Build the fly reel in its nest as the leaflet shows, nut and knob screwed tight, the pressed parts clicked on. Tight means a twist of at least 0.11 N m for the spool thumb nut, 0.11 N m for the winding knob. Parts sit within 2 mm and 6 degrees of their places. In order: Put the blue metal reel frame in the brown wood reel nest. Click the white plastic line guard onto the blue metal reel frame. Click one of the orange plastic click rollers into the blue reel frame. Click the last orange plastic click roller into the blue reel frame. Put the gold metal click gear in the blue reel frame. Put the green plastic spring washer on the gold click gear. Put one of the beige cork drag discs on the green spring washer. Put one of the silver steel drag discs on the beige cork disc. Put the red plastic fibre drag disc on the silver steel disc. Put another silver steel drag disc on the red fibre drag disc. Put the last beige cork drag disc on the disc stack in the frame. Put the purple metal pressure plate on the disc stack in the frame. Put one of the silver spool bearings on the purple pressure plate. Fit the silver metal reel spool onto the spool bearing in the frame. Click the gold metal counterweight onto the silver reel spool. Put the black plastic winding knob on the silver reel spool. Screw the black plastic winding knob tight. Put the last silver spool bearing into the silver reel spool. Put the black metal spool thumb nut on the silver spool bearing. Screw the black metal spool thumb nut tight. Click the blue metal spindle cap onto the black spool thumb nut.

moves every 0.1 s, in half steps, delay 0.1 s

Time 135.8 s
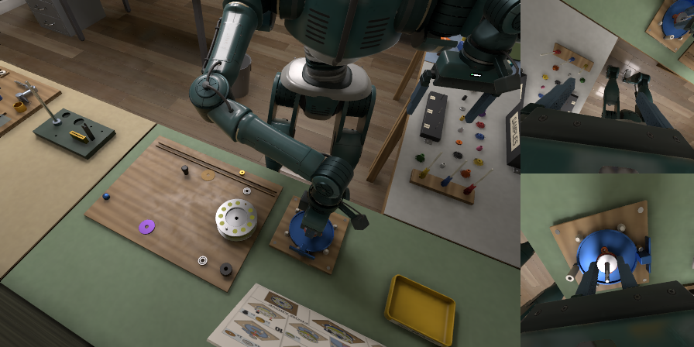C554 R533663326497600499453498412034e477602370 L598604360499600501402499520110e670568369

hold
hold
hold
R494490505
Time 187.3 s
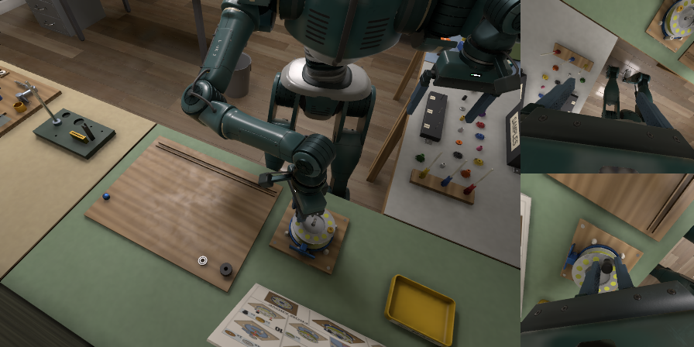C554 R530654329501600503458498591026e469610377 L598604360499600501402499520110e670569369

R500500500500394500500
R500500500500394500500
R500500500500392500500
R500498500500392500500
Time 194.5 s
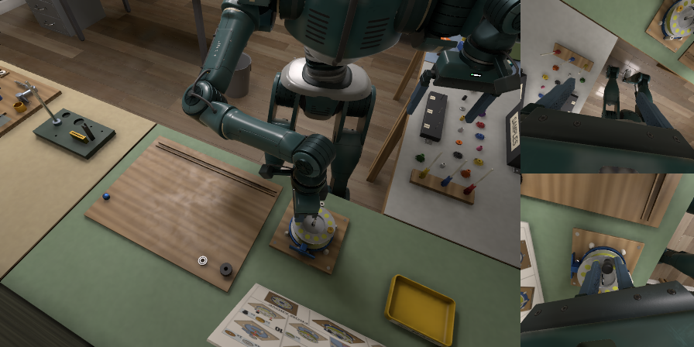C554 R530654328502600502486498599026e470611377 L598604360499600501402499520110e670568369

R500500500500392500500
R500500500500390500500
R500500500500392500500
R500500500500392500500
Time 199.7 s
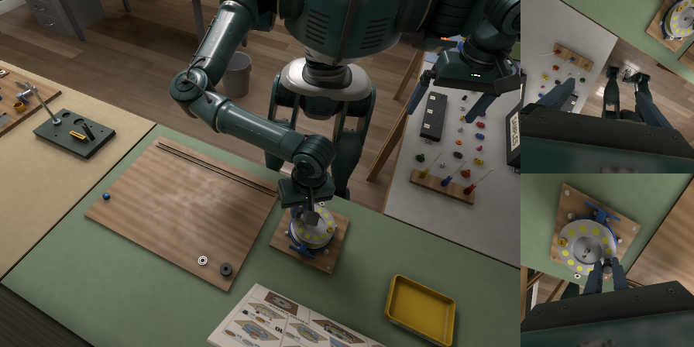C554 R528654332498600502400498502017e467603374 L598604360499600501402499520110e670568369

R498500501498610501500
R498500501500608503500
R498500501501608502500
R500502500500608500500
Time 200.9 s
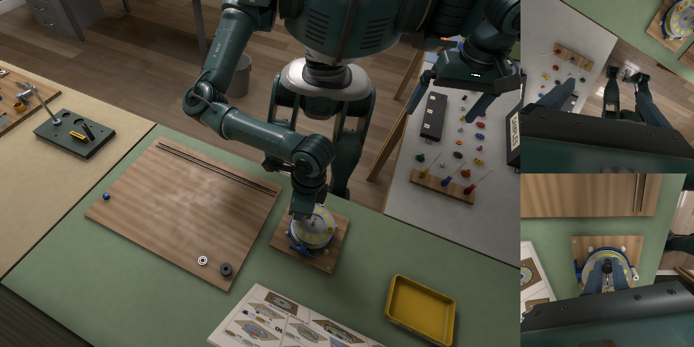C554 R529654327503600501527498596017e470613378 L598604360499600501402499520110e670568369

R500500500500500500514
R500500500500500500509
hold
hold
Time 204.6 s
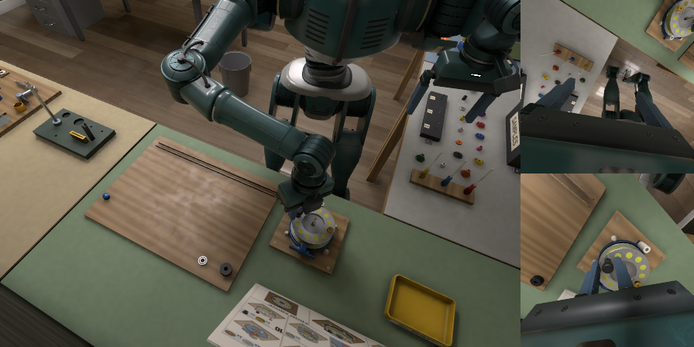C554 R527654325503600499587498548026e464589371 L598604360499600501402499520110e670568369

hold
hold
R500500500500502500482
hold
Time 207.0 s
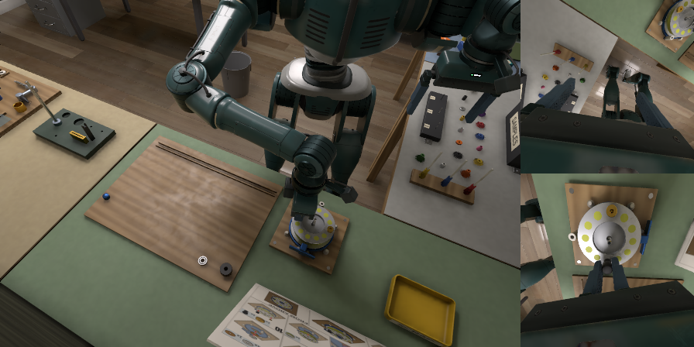C554 R524654331498600498473498404017e465597373 L598604360499600501402499520110e670568369

R497500500500534500500
R497500500501534502500
R497500500500532503500
R496500498498524501500
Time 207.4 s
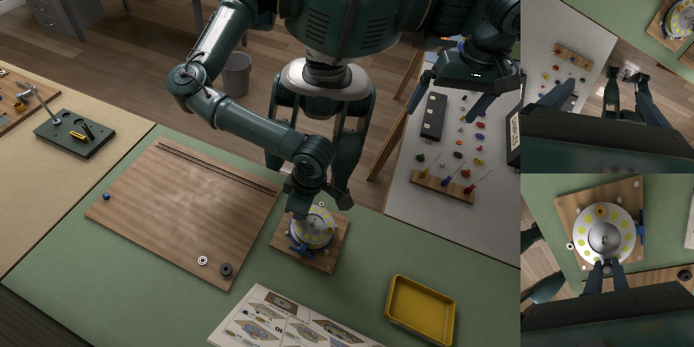C554 R524654332498600500450499413017e466598373 L598604360499600501402499520110e670568369

R496500498498516501500
R496500498498514501500
R496498498498512501500
R495498497498512501500
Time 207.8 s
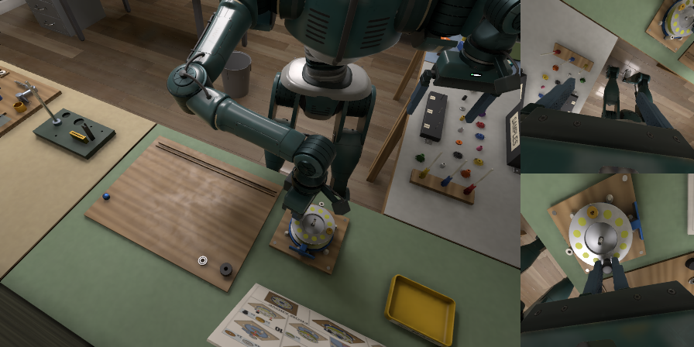C554 R525654332498600500440498420017e466599373 L598604360499600501402499520110e670568369

R496500495498512501500
R497500497500512500500
R497500497500512500500
R496500498498512501500
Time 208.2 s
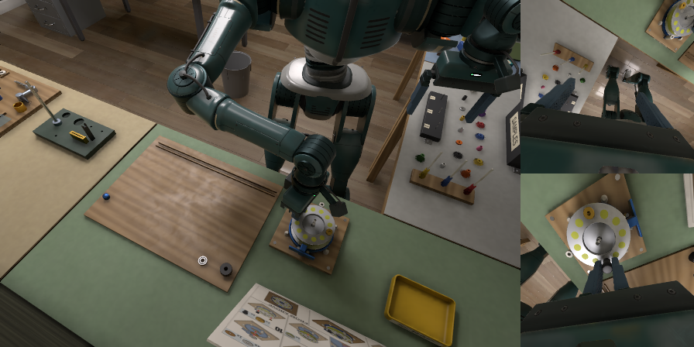C554 R525654332498600500433499426017e466599373 L598604360499600501402499520110e670568369

R496500498498512501500
R497500497498512501500
R496498495500516503500
R496498495500524503500
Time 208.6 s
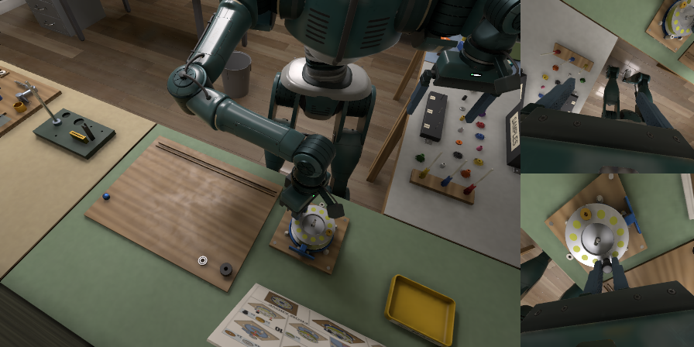C554 R525654333498600500427498432017e466599373 L598604360499600501402499520110e670568369

R496500495498528501500
R497502497498524501500
R497502497500516500500
R497502497500512500500
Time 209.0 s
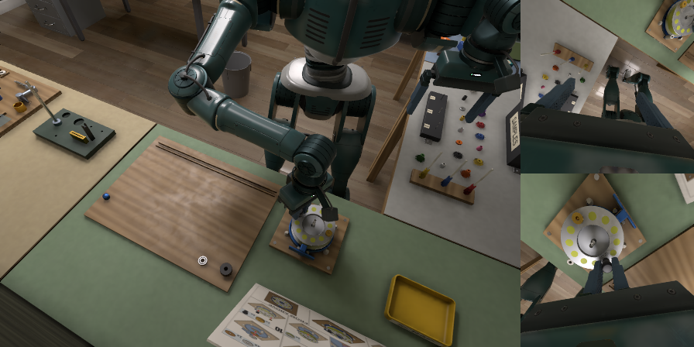C554 R526654333497600501416498446017e466600374 L598604360499600501402499520110e670568369

R497502497497512500500
R497502497497512500500
R497502497500516500500
R500500500500498500500
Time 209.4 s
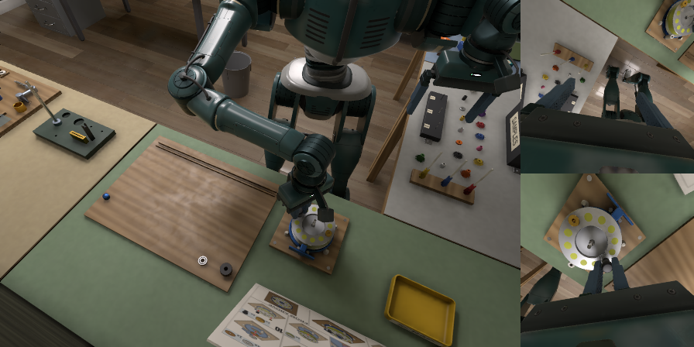C554 R526654333498600501412498453017e466600374 L598604361499600501402499520110e670568369

hold
hold
hold
hold
R502500499497494503500
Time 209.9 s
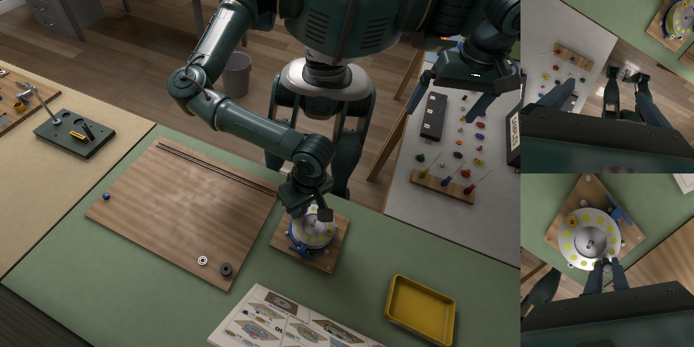C554 R525654333497600501413498451017e466600374 L598604360499600501402499520110e670568369

R500500497495488507500
R499500496492484509500
R499500496491480511500
R499498496491482511500
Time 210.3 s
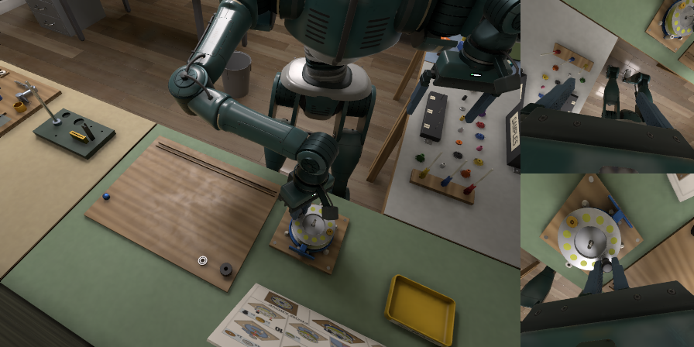C554 R525654332492600495418491444017e466599373 L598604360499600501402499520110e670568369

R500500497494486508500
R502500499497492505500
hold
hold
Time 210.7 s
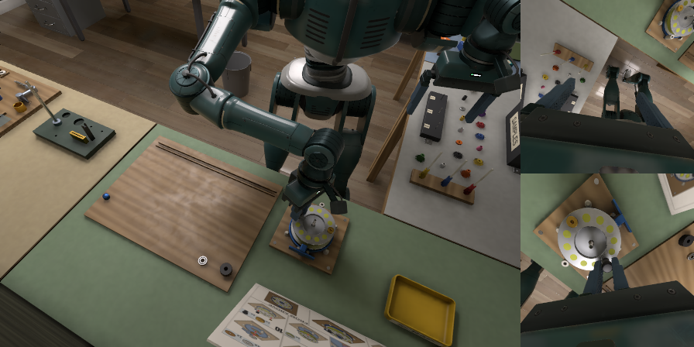C554 R525654331487599490424484437017e467598372 L598604360499600501402499520110e670568369

R500500500500500500515
R500500500500500500509
hold
hold
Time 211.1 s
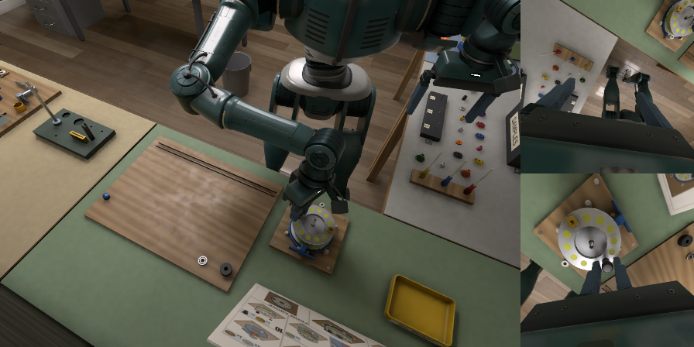C554 R525654331487599490424483437026e467598372 L598604360499600501402499520110e670568369

R500500500503500497500
R501500502511500488500
R501502502520496480500
R500500500517476486500
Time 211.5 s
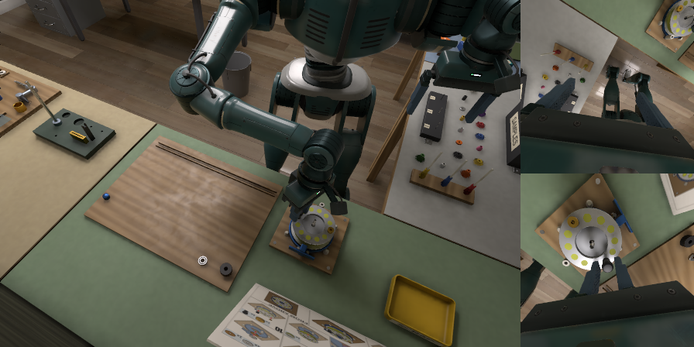C554 R525654332493600496423491436026e466599373 L598604360499600501402499520110e670568369

R500500500506450495500
R500498500500424500500
R500500500500410500500
R500500500500420500500
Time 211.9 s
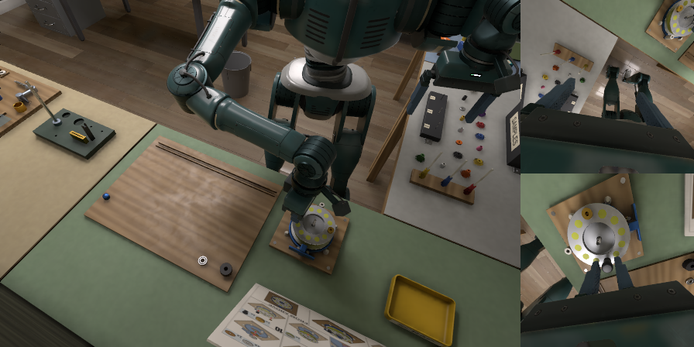C554 R524654331497600499457498410026e466597372 L598604360499600501402499520110e670568369

R500500500500438500500
R498500501500464500500
hold
R500500500
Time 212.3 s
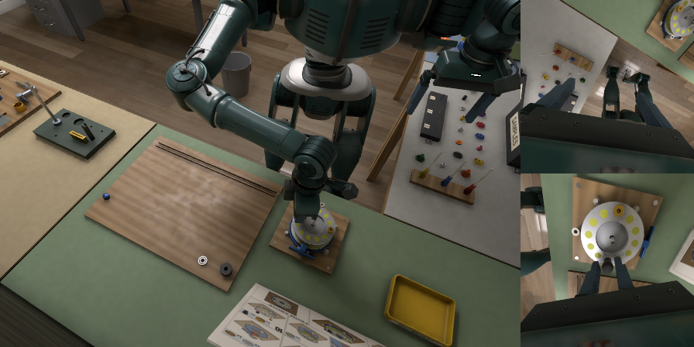C554 R523654330498600498495498400026e465595372 L598604360499600501402499520110e670568369

R502500499500500500500
hold
hold
R500500500500500500482
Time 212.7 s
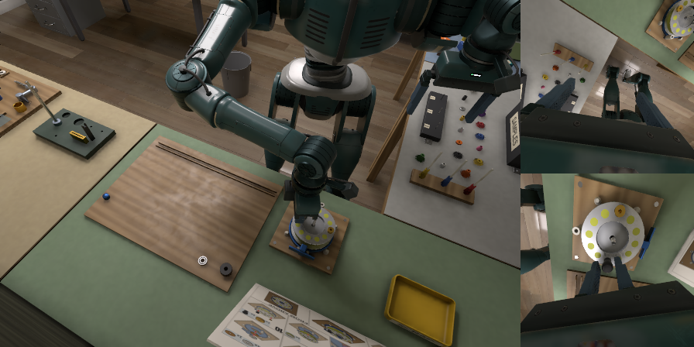C554 R523654330498600498495498400026e466595372 L598604360499600501402499520110e670568369

hold
hold
hold
R500500500500502500500
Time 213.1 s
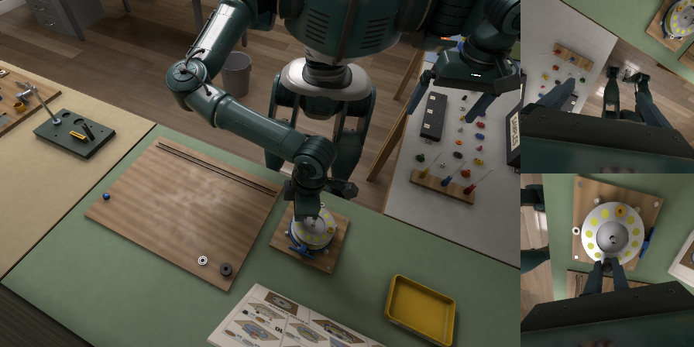C554 R523654330498600498495498400017e466595372 L598604360499600501402499520110e670568369

R500500500500514500500
R500500500500528500500
R500500500500534500500
R497500497497536500500
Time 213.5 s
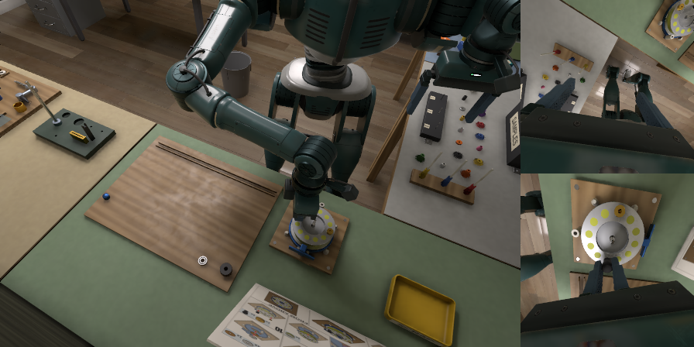C554 R523654331498600499482499402017e466596372 L598604361499600501402499520110e670568369

R498502494497528500500
R500500500500488500500
hold
hold
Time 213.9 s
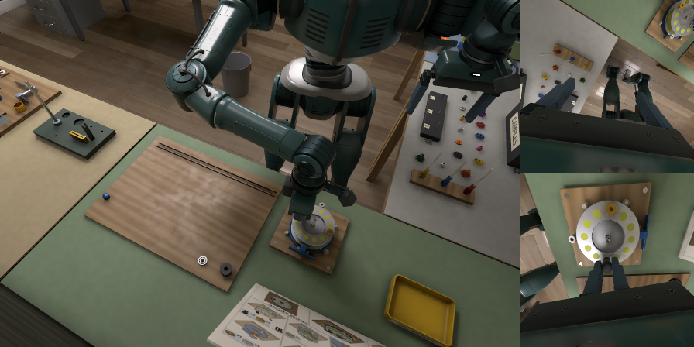C554 R523654331498600499477499403017e466596372 L598604360499600501402499520110e670568369

hold
hold
R503500500498496504500
R502500499494494508500
hold
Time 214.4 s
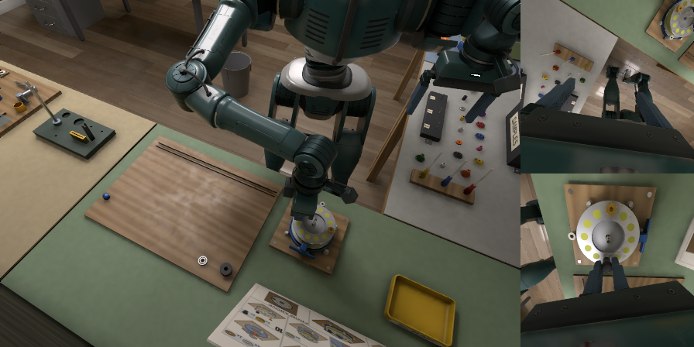C554 R523654330495600497479496402017e466595372 L598604360499600501402499520110e670568369

R500502500498498501500
hold
hold
R501500502500500500515
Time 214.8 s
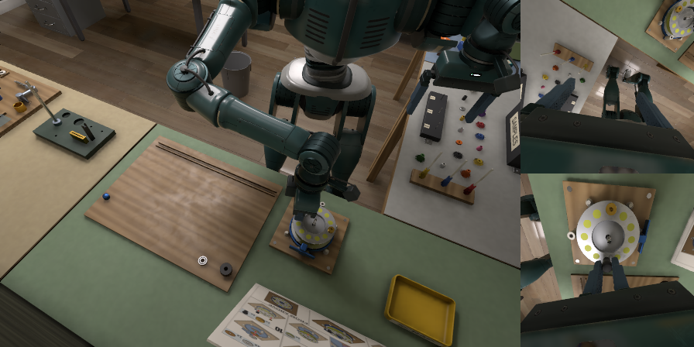C554 R523654330494600495481494402017e466595372 L598604360499600501402499520110e670568369

hold
hold
hold
R499488498
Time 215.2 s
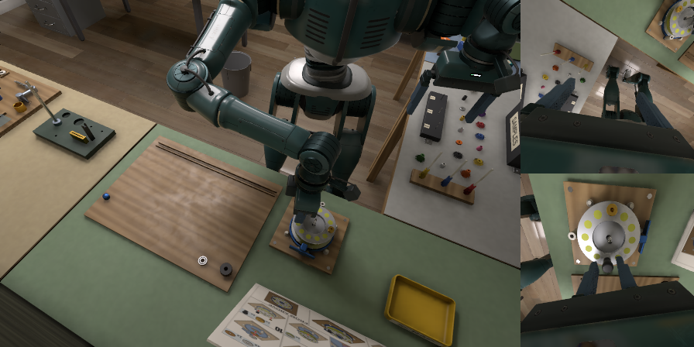C554 R524654331494600495481494402032e466595372 L598604360499600501402499520110e670568369

R496464498
R474456488
R441472474502500499500
R412494462
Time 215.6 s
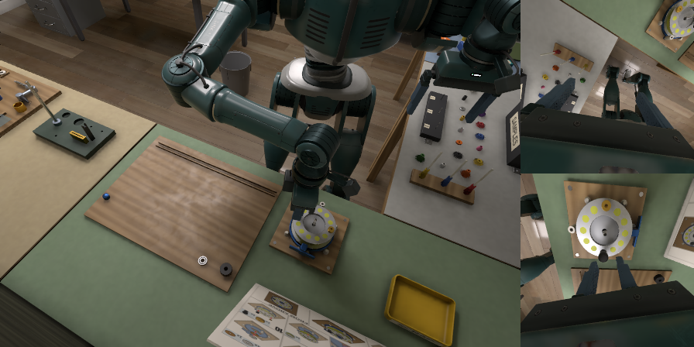C554 R517647328494600496481495402032e462592373 L598604360499600501402499520110e670568369

R398512456502500499500
R393522453502500499500
R393528453502500499500
R390530452502500499500
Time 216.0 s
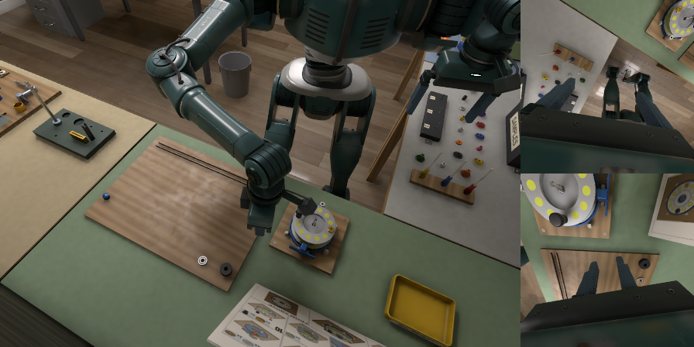C554 R495651318495600497481496402032e455591377 L598604360499600501402499520110e670568369

R393532453500500497500
R404530459500500497500
R415530465502500499500
R434528473
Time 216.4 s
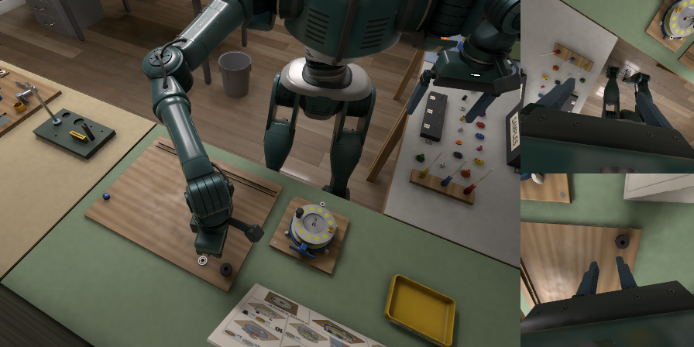C554 R473657309498600499480498402032e454593378 L598604360499600501402499520110e670568369

R460524482
R481516490
R492508497500500500500
hold
